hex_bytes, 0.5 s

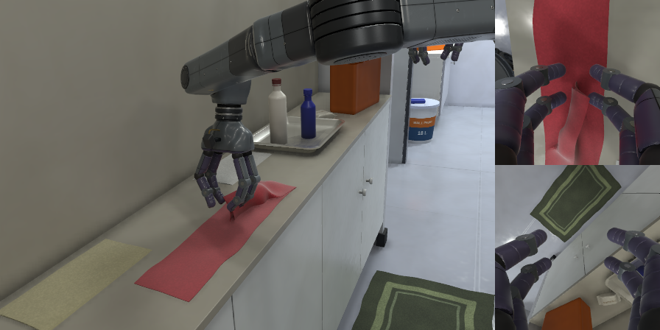R 547 196 1310, 0 100 0, -95 0 -31, 79, tips 22 -49 176, 22 49 176, -22 49 176, -22 -49 176. L -75 416 871, -10 97 -20, -89 0 46, 31, tips 22 25 176, 22 -25 176, -22 -25 176, -22 25 176. Camera 1320, -2 36 93, 100 7 0

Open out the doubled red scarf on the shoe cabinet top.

80080080080080080078C8008008008008008008008008008008008007727CF65E7F777C800DDC8007AC8008008647F580084A7FF8007B67FF
